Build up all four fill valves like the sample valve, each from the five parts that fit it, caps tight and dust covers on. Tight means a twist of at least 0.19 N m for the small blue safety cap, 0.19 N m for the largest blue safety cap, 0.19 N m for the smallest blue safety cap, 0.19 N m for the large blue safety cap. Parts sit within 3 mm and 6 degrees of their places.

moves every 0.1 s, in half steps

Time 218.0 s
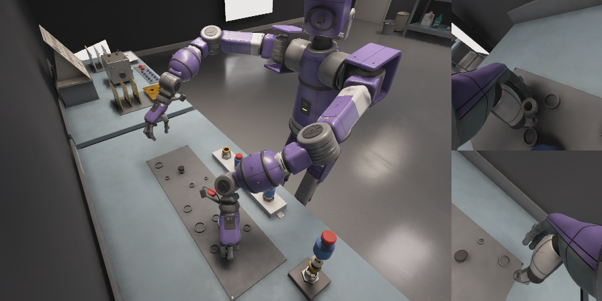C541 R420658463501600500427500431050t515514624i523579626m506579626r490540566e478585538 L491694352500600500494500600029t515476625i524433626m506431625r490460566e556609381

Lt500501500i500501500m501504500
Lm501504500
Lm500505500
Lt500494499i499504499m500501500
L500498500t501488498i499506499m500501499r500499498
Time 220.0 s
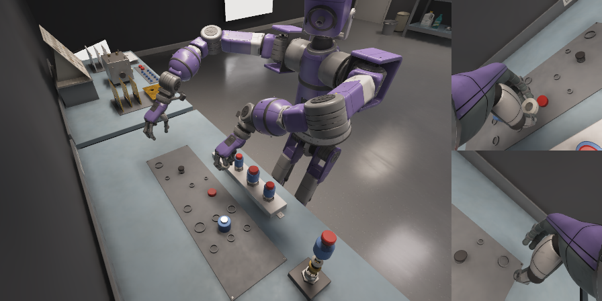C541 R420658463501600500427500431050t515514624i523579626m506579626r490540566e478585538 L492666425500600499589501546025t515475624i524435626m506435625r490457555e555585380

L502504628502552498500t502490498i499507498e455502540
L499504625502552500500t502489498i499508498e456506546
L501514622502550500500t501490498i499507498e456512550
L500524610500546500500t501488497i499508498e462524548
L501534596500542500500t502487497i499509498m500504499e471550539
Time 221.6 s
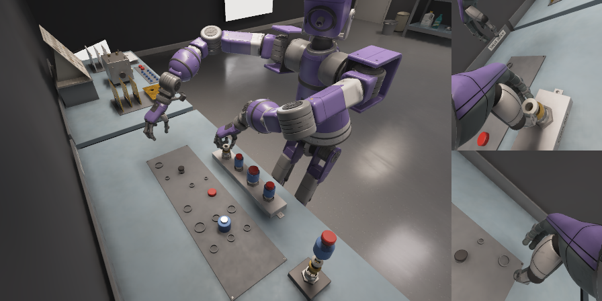C541 R420658463501600500427500431050t515514624i523579626m506579626r490540566e478586538 L492677463497600502599503489026t515476624i524435626m506435625r490457555e542598394

L500512500
L500512500e506518497
Le506516497
hold
hold
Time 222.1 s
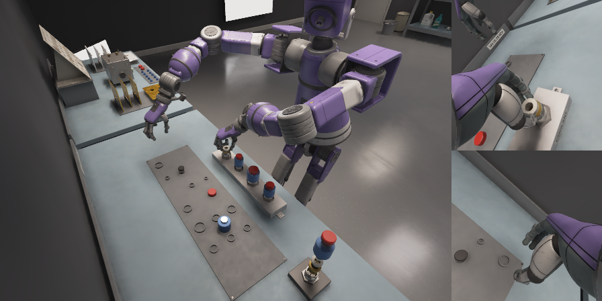C541 R420658463501600500427500431050t515514624i523579626m506579626r490540566e478585538 L492679463497600502599503489026t515476624i524435626m506435625r490457555e543602394

hold
R502502498t500503500i500497500m500497500 L498500500500502500500t501492499i499506499m500502500
R506504495i500498500m500498500 L498500500500504500500t500497500i500502500m500501500
R507504493t500509499i500496499m500495499r500500499 Lt500501500i500499500m500499500
R505504493t500501500i500499500m500499500r500500501 L500500498500502500500i500499500
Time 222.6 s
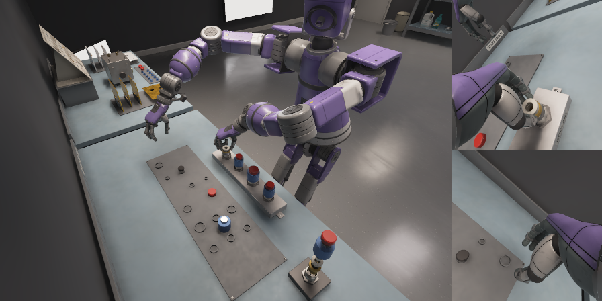C541 R421659462501600500427500431043t515518624i523577625m506576625r490540565e478586537 L492679463497600502599503487028t515477625i524434626m506435625r490457555e543601394

R507506493500498500500t500505499i500496499m500496499r500500499 Lt500502500i500498500m500498500
R507506493t500498500i500499500m501500500r500500501 L500498500500498500500t500502500i500497500m500497500
R511510491 L500486500500496498500t500505500i500493500m500493500r500501502
R515516487500498500500m500501500 L502472496498496496500t500509500i500488499m500488500r500501505
R517520486 L503456468498492496500t500506500r500503506
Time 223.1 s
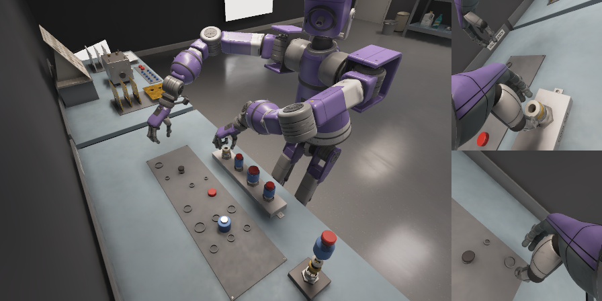C541 R424662460501600500428500430041t515519624i523575625m507575625r490540566e478586536 L492676462499600501599502489042t515483625i524426626m506427625r490458558e543599394

R519520484 L506448437498490496500r500502506e526448457
R520522482500498500500 L510448407498488498500i500499500r500501505e547446439
R519522484 L512460392500486500500r500500504e562458434
R519522484500498500500 L512468384500486500500e572464433
R521524484 L511474380500486498500e577468439
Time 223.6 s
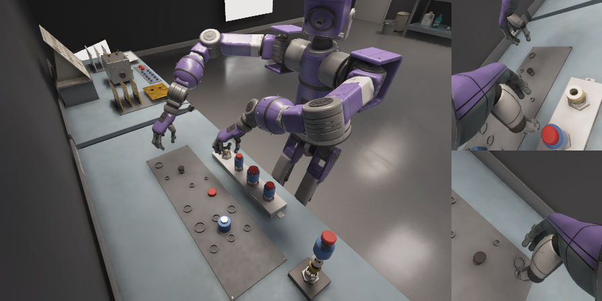C541 R429667455501600500429500429041t515519624i523575625m506575625r490540566e477588534 L494664438499600500600501500050t515486625i524421625m506421625r490460566e556587378

R520528482500496500500 L513478376500486498500e579474445
R520526480 L513482378500486500500e578476455
R520526482500498500500 L513486382500486500500
R521524484500498500500 L511484380498486500500
R521528484 L513488376498486498500
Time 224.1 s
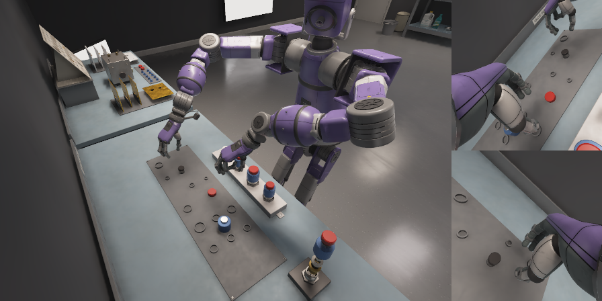C541 R435675451501600500431501427041t515519624i523575625m506575625r490540566e476592530 L497659405500600500599500513050t515486625i524421625m506421625r490460566e578582366

R517522484500498500500 L511488378500486500500e560486480
R515522487 L513490376500486500500e555486485
R515522487500498500500 L513492380500486500500e547492490
R517522486500498500500 L511492377500486500500e545506490
R517522486500498500500 L511494377498486500500e537518491
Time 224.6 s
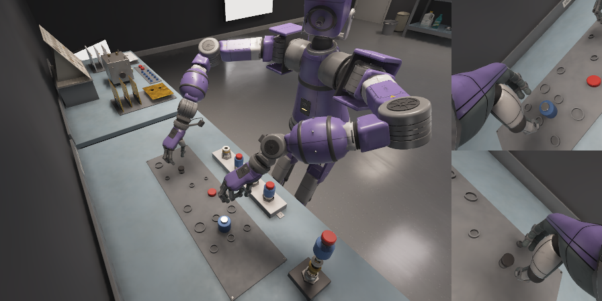C541 R439680447501600500432501426041t515519624i523575625m506575625r490540566e476596527 L500656372500600500597500526050t515486625i524421625m506421625r490460566e592580362

R511520491500498500500 L515500376498486498500e528516493
R505510493 L513498378500486500500e516508497
R504508496 L510500387500486500500
R506512497 L511508399498488500500
R504508496500498500500 L508510429498492500500
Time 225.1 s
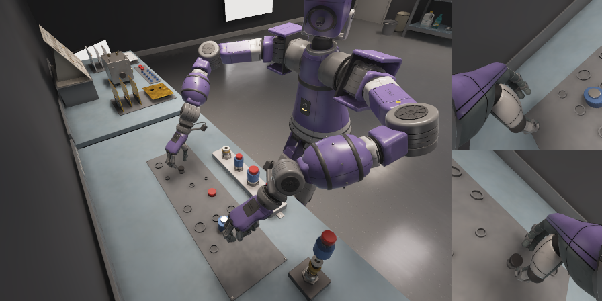C541 R441684445501600500433501426041t515519624i523575625m506575625r490540566e476598525 L504657341500600500593500538050t515486625i524421625m506421625r490460566e596584361

R504508496 L504512459
L500508482498498500500
L500502496
hold
hold
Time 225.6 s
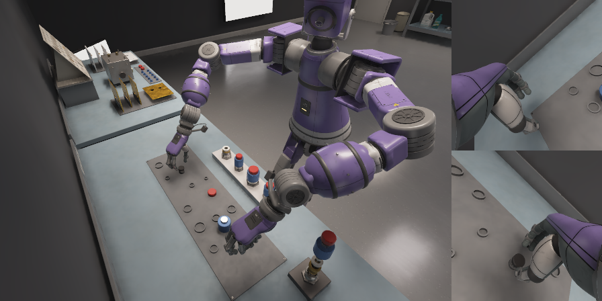C541 R442685444501600500434501425041t515519624i523575625m506575625r490540566e476599525 L504659336500600499592500540050t515486625i524421625m506421625r490460566e595585361

R502518500t500502500i500498500m500498500
R502534500t500504500i500496500m500496500
R500532500t500504500i500496500m500496500
R498518500t500504500i500496500m500496500
Rt500503500i500496500m500496500
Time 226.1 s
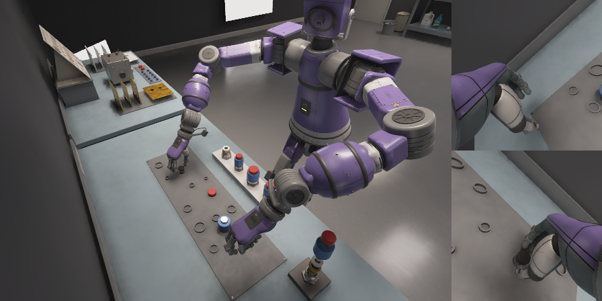C541 R442691444501600500434501425032t515523624i523570625m506570625r490540566e477603523 L504659336500600499592500540050t515486625i524421625m506421625r490460566e595585361

Rt500503500i500496500m500496500
Rt500503500i500496500m500496500
R500500500t500503500i500496500m500496500
Rt500503500i500495500m500496500
Rt500499500i501500500m500496500
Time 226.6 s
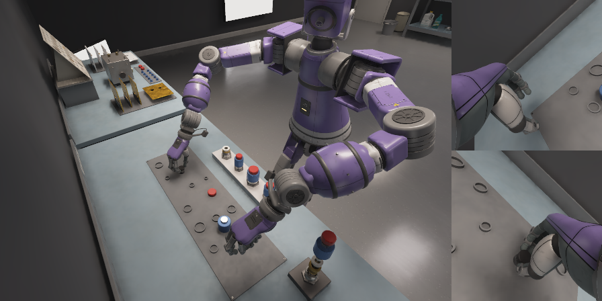C541 R442691444501600500434501425023t515526624i523565626m506565625r490540566e477603523 L504659336500600499592500540050t515486625i524421625m506421625r490460566e595585361

Rt500503500i500499500m500499500
Rt500509498i499497499m500498499r500500498
Rt501513497i499494498m500496498r500500497
R500498500t501509498i499495499m500496498r500500497
R500486500t501510498i499494499m500494498r500500497e498486500
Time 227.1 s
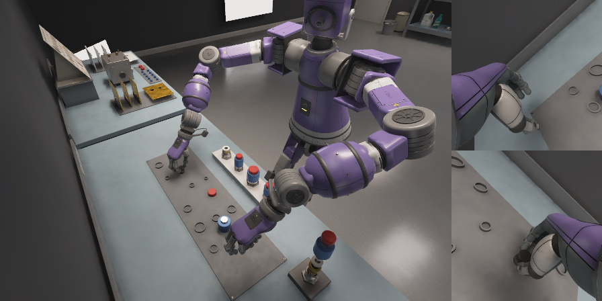C541 R442691444501600500434501425021t515528624i524564625m506564625r490540563e477603523 L504659336500600499592500540050t515486625i524421625m506421625r490460566e595585361

R504472502500498500500r500500497e499476506
R529460509500492500500r500500497e501470530
R558454521500484500500t501511497r500500497e503468552 L500500500
R581452531500480500500t501513497i500493498r500501497e506468564
R592448536500478500500t501514496m500494497r500501497
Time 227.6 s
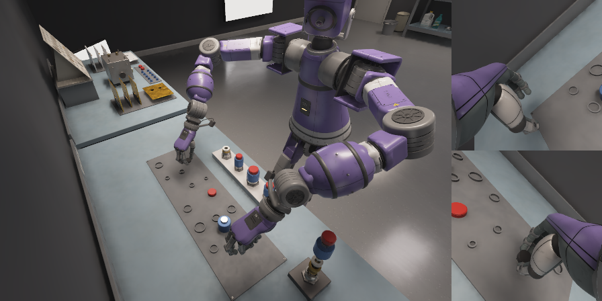C541 R450682447500600500440500420021t515528624i523564626m506564625r490541559e477595533 L504659336500600499592500540050t515486625i524421625m506421625r490460566e595585361

R598450537500476498500m500493497
R598454535500476498500r500501498
R600458535502476498500i498493498
R600464535502476498500e518482549
R596474535500476498500e518488543
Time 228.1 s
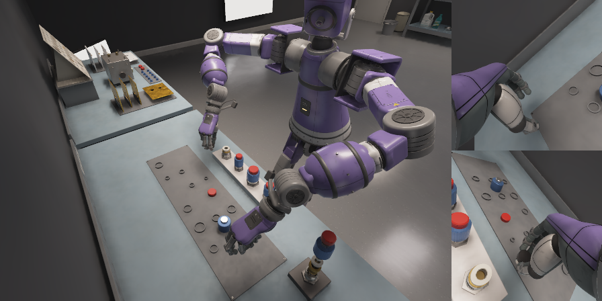C541 R476670457500600500458500409021t515528624i524564626m507564625r490542556e482590549 L504659336500600499592500540050t515486625i524421625m506421625r490460566e595585361

R587488532500480498500e515498535
R560506523502486498500
R529512509500490500500
R512514503
hold
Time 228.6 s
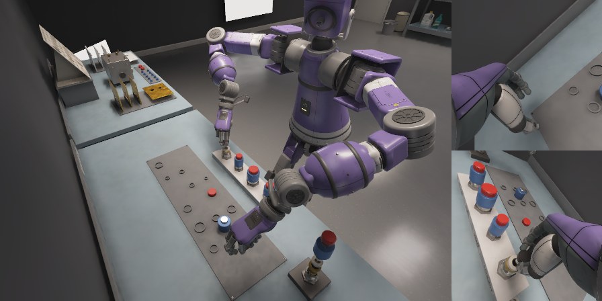C541 R492669463500600500471500404021t515528624i524564626m507564625r490542556e484592554 L504658336500600499592500540050t515486625i524421625m506421625r490460566e595585361

hold
hold
R498506498
R498514498
R498516498
R500516500
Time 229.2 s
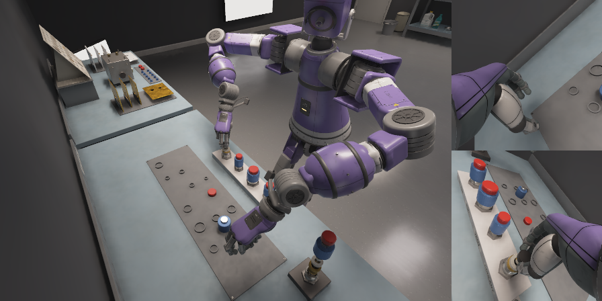C541 R492672463500600500471500404021t515528624i524564626m507564625r490542556e484593553 L504659336500600499592500540050t515486625i524421625m506421625r490460566e595585361

R500516500
R500518500
R500516500
R500514500
hold
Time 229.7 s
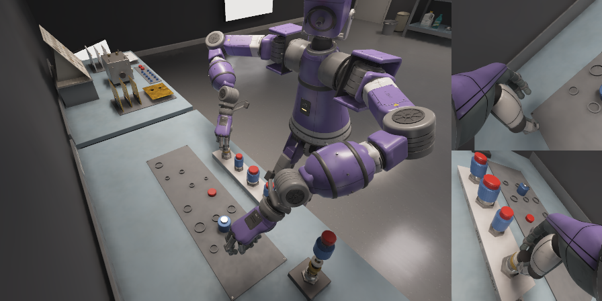C541 R492676463500600500471500404021t515528624i524564626m507564625r490542556e483595552 L504659336500600499592500540050t515486625i524421625m506421625r490460566e595585361

R500502500
hold
hold
R500502502502502500500t501507498i500496499m500497499 L499502506t500505500i500495500m500494500
Rt500501500i500499500m500499500 L495502512i500494500
R500502500500504500500t500499500i500501500m500501500 L493504515500502500500
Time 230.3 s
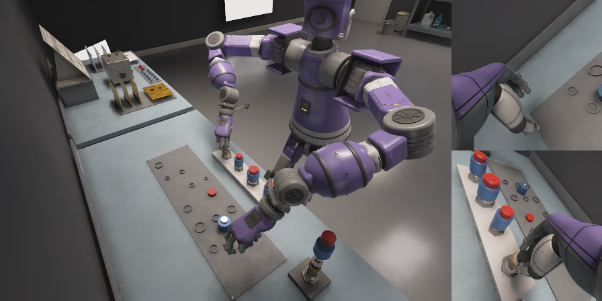C541 R492677463500600500471500404022t515527624i524564626m507564625r490542556e483595552 L504659337500600499592500540058t514489625i524417626m506416625r490460566e595585361

Rt500499500i500502500m500502500 L492506519
Rt500499500i500503500m500503500 L490512527500504500500
R500498500500498500500t500498500i500503500m500504501 L487516535502506500500e486498503
R498488500t500492500i500510500m500511501r500499504 L484520540502506500500
R490476499t500489500i500513500m500513501r500498506 L484520542500504500500
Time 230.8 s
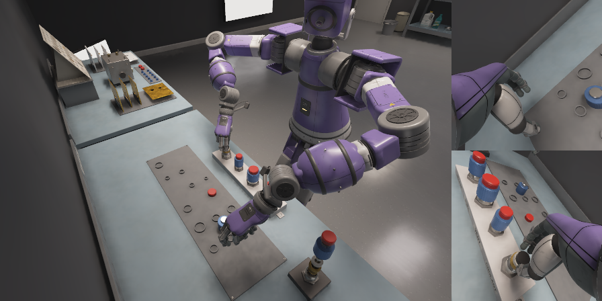C541 R492676463500600500470500405032t515523624i524569626m507570625r490542557e483595553 L501662345500600500593500536061t514491625i524415625m506415625r490460566e592585361

R462472499500506498500r500498506 L484526544500504500500
R428470501500514500500t500496500r500499506 L482524546500506500500
R404472501500520500500 L482526546500506500500
R392472500500524500500e497470494 L482528548500506500500
R387472498500524500500r500500501 L482528546500506500500
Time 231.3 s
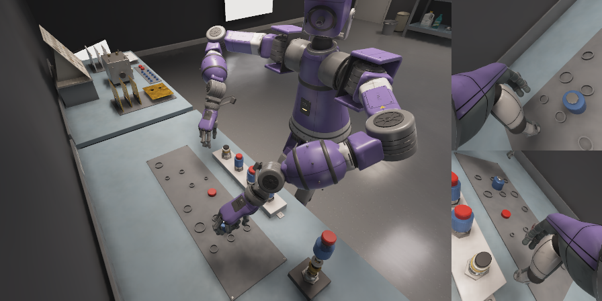C541 R472668463501600500457500410050t515514624i524580626m507579626r490540565e484589554 L496669357500600500595500531061t514491625i524415625m506415625r490460566e587588362

R387472498500524500500 L482528546500506500500e474510506
R388476500502524500500 L484528544500506500500e476512506
R390476500500522502500 L486524539500506500500e478514506
R388476500500522502500 L485524537500506502500e481516508
R390480502500524502500 L487526535
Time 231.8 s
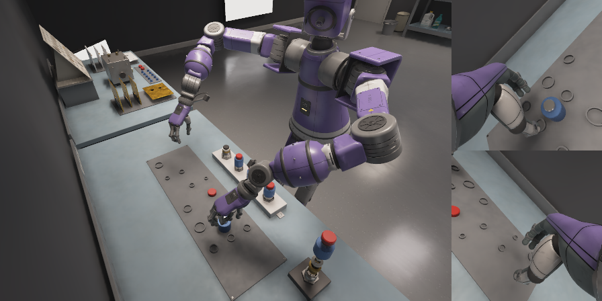C541 R442662463501600500439501421050t515514624i524580626m507579626r490540566e481584547 L492676368500600500597500526061t514491625i524415625m506415625r490460566e581592364

R396482500500522502500 L488520527500504500500
R410488500500518502500 L494516519
R434492500500514502500 L495512512500502500500
R460498500500510502500 L497510510
R482500502
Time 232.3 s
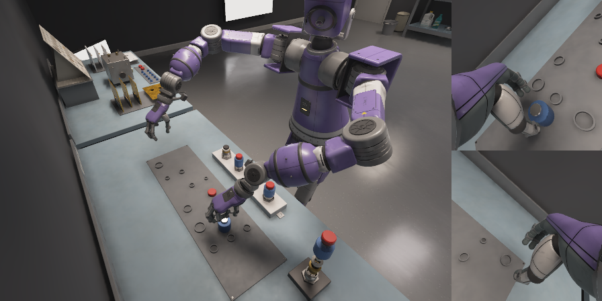C541 R421658463501600500428501431050t515514624i524580626m507579626r490540566e478585538 L490680373500600500597500524061t514491625i524415625m506415625r490460566e578595366

R494500501 L500502502
R498500500500500500500
hold
hold
L498530500t501497500i500503500m500503500
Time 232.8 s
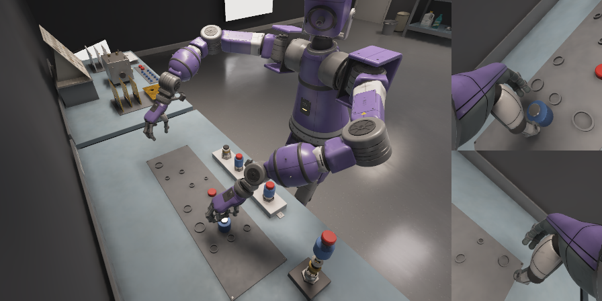C541 R420658463501600500427500431050t515514624i524580626m507579626r490540566e478585537 L490681374500600500597500524061t514491625i524415625m506415625r490460566e578595366

L498558500t501494500i500505500m500505500
L500552500i500505500m500505500
R500500500 L498528498t500496500i500505500m500505500
L500512500t500496500i500505500m500505500
Lt500496500i500505500m500505500
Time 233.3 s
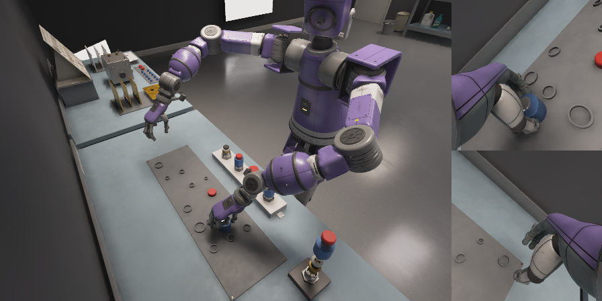C541 R420658463501600500427500431050t515514624i524580626m507579626r490540566e478585537 L490691374500600500597500524047t515484625i524422625m506423625r490460566e576602367

Lt500496500i500505500m500505500
Lt499500500i500505500m500505500
Lt500499500i500501500m500501500
Lt501485497i499505499m500505498r500500499
Lt502472493i499511497m500510496r500500497
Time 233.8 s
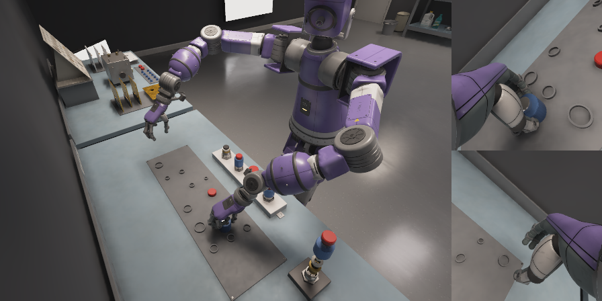C541 R420658463501600500427500431050t515514624i524580626m507579626r490540566e478585537 L490691374500600500597500524041t515482625i524426626m506426625r490460566e576602367

L500498500t503465489i498516496m499515495
L500486500m499516495r500500497
L499470506t503466489i498518495m500518494r500500497
L499458536e502472496
L501452574t503467489r500499497
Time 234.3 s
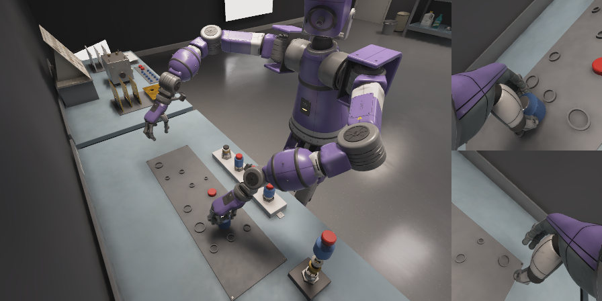C541 R420658463501600500427500431050t515514624i524580626m507579626r490540566e478585537 L490685377500600500597500524038t515480624i524427625m507426625r490460561e576599367

L501454600
L503456616t503466489i498517496r500499497
L503460622e465490515
L503464620e454490522
L503468618r500499499e446494529
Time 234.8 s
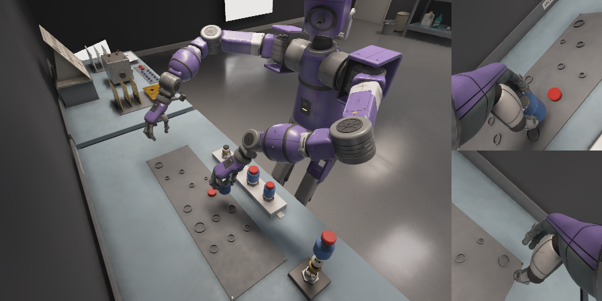C541 R420658463501600500427500431050t515514624i524580626m507579626r490540566e478585537 L490674407500600499597501524038t515480624i524427625m507426625r490459557e570596370

L503470622e441498536
L501470624e434500544
L503474622e430500553
L504476626e427504563
L503480624e430506573
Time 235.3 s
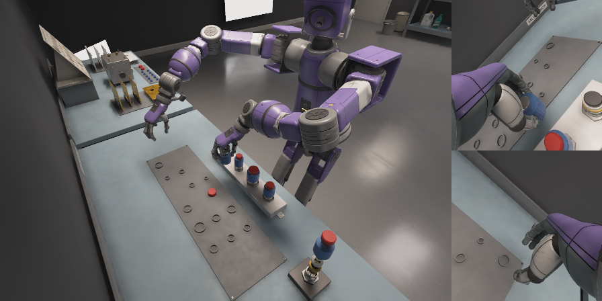C541 R420659463501600500427501431050t515514624i524580626m507579626r490540566e478585537 L491666440500600500597500524038t515480624i524427625m507426625r490458556e552597382

L503490618e435510576
L501500602e446514573
L503512572e465516553
L501514536
L501512514
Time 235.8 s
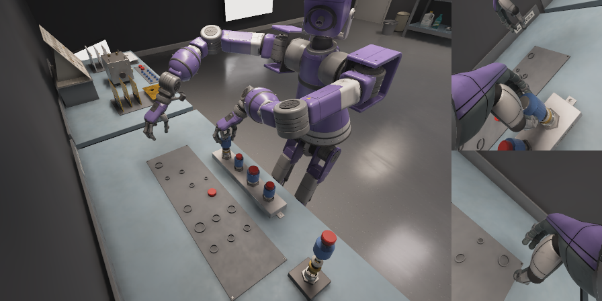C541 R420658463501600500427500431050t515514624i524580626m507579626r490540566e478585537 L492667463500600499597500524038t515480624i524427625m507426625r490458556e540600399

hold
L500500500
hold
L500502500
L500506500
L500512500
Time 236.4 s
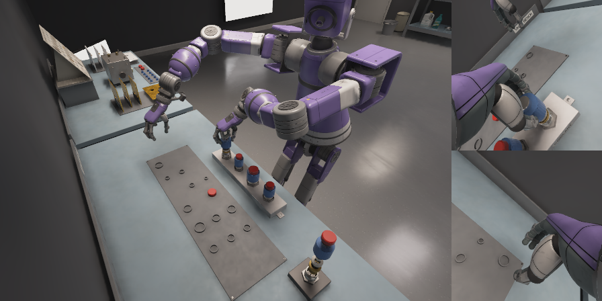C541 R420658463501600500427500431050t515514624i524580626m507579626r490540566e478585537 L492669463500600500597500524038t515480624i524427625m507426625r490458556e540601399

L500520502
L500526502t504466489r500499499
L500528500
L500528498
L500524500
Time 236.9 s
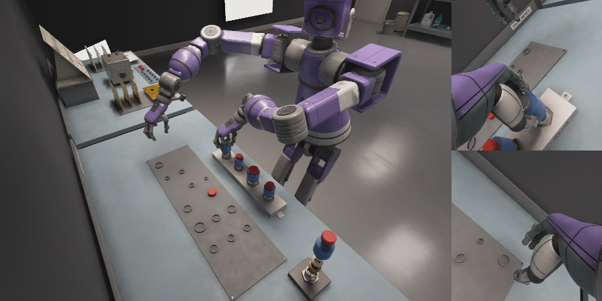C541 R420658463501600500427500431050t515514624i524580626m507579626r490540566e478585537 L492675463500600500597500524038t516480624i524427625m507427625r490457556e540605400

L500518500500508500500
L500510500500544500500e512480473
L500504502500584500500e520458454
L500506502500604500500
L500506502502600498500e512440473
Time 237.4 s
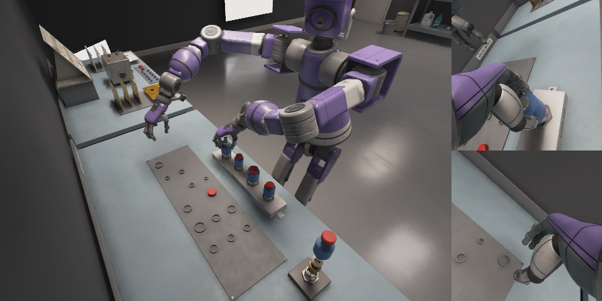C541 R420658463501600500427500431050t515514624i524580626m507579626r490540566e478585537 L492677463500600499593500464038t516480624i524428625m507427625r490457556e543599393

L500504500502560500500
L500504500502522500500
Lm499516495
L500504502
Lt502473493i498513498m499512497
L500502502500498500500t501491498i499504499m500504499
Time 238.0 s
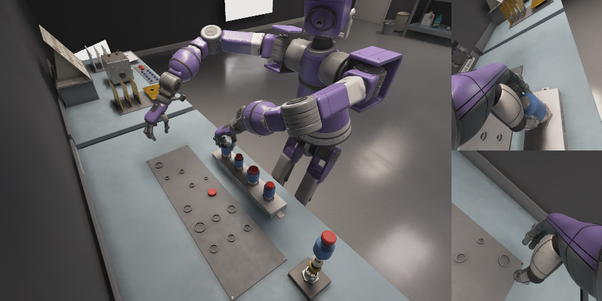C541 R420658463501600500427500431050t515514624i524580626m507579626r490540566e478585537 L492677463500600500585500448038t516481624i524428625m506427625r490457556e544593392

L500502500500496500500t500501500i500499500m501500500e504514496
L500502500500496500500t500501500m501499500e505520493
L502500500500496500500t501501500i500498500m501498500e505520493
L502500500500494500500t501501500i500498500m500498500e504514496
L500500500500490498500t500505500i500494500m500495500r500501502e500508502
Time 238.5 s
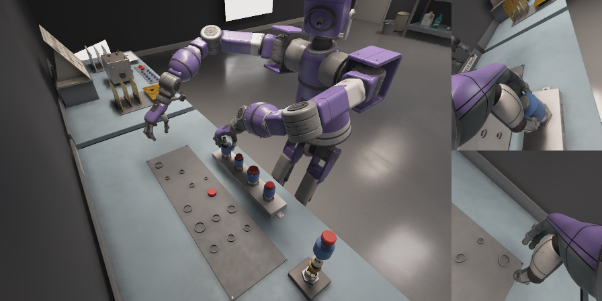C541 R420659463501600500427500431050t515514624i524580626m507579626r490540566e478585538 L492677463500600500587500451044t517483624i524425625m507424625r490457556e545597390

L498500500497470492500t499506500i500492500m500491500r500501505
L496500500495444486500i500495500m500494500r500501505
L496502500494420480500t499501500m500498500r500501505e474522543
L496502498498404476500r500501505
L496504498502398474500r500501504e473524553
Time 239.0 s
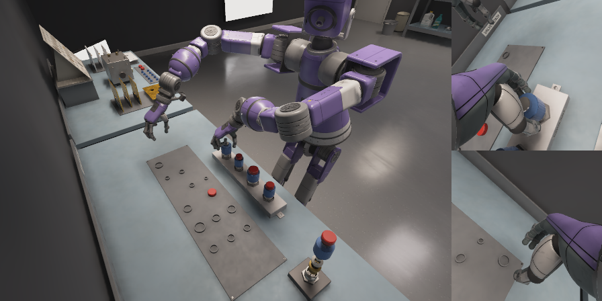C541 R420658463500600500427500431050t515514624i524580626m507579626r490540566e478585537 L492677463514599502599486505056t516489624i524418625m507417625r490459563e541602398

L496506496506396475500r500501503e482542548
L497506494510398479500e499570536
L501508492512396481500
L505506493509398489500
L506502497504398498500e497526530
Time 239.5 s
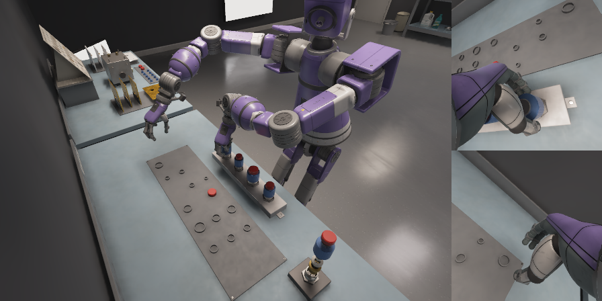C541 R420658463501600500427500431050t515514624i524580626m507579626r490540566e478585537 L492679463518594529549466580055t515488624i524418625m507418625r490460566e539616408

L504502500500412500500
L504500500498430500500
L502500500498460500500
L500500500
hold
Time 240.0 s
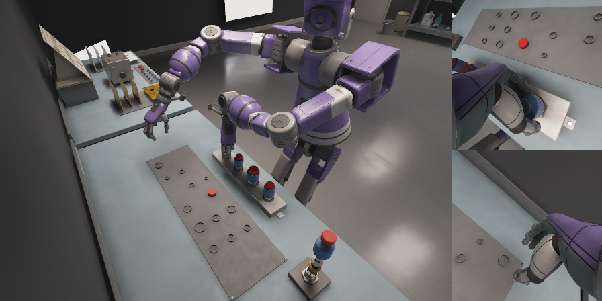C541 R420658463501600500427500431050t515514624i524580626m507579626r490540566e478585537 L492679463501594534502466594055t515488624i524418625m507418625r490460566e539620413

hold
L500500500500502500500t500497500i500503500m500503500
Lt500492500i500509500m500508500
L500500500500504500500t500488500i500512500m500512500
Lt500493500i499512500m500512500
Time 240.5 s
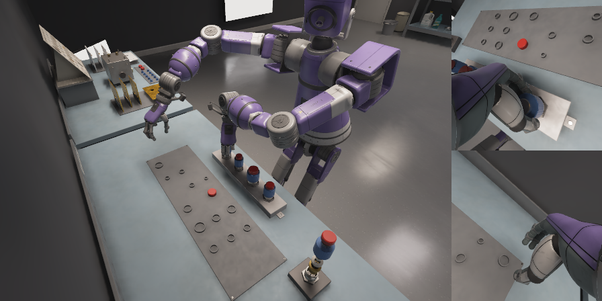C541 R420658463501600500427500431050t515514624i524580626m507579626r490540566e478585537 L492679463502594534504466594045t515484625i525425626m507424626r490460566e539620412

L500500500500504500500t500498499i499501499m500500499
L500500502500508500500t500492499i499501499m499501499r500500498
L498500502502520500500t500487498i499503499m499502498r500500497
L498500500502536500500i499505499m500504498r500500497
L496500500500554500500t499488498i499508499m500506498r500500497
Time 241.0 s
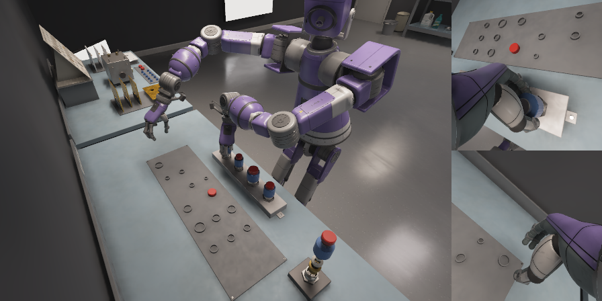C541 R420658463501600500427500431050t515514624i524580626m507579626r490540566e478585537 L492679463508594533523466591044t516483624i524424625m506424625r490460563e539619411

L494500501500574500500r500500497
L494500503502594500500m500506499r500500497e512502473
L494500505502608500500i500507499r500499497e517510470
L496500504502616500500
L497500506500618500500r500499498
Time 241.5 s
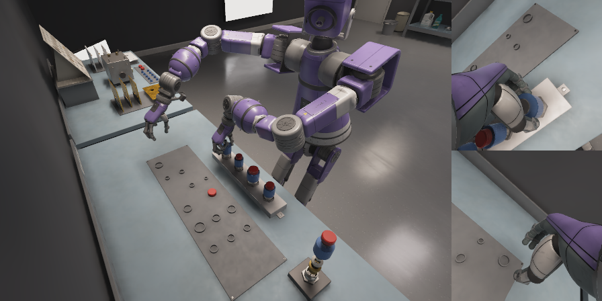C541 R420658463500600500427500431050t515514624i524580626m507579626r490540566e478585537 L492679463532594512587466535044t516483624i524425625m506424625r490459558e541617404

L499500506500616498500
L501500508502616498500r500499498
L503500508502618498500e499478488
L503500506502618498500e494480497
L505500506500618498500
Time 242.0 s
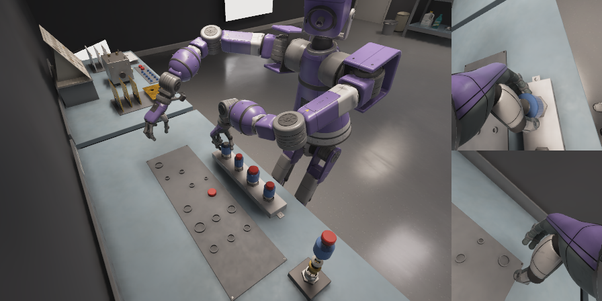C541 R420659463501600500427500431050t515514624i524580626m507579626r490540566e478585537 L492679464526594478572466440044t515483624i524425625m506424625r490458556e541612401

L507500505500616500500
L506500503500618498500
L506500501500616498500
L508500499500620498500e489516533
L508500499500618500500
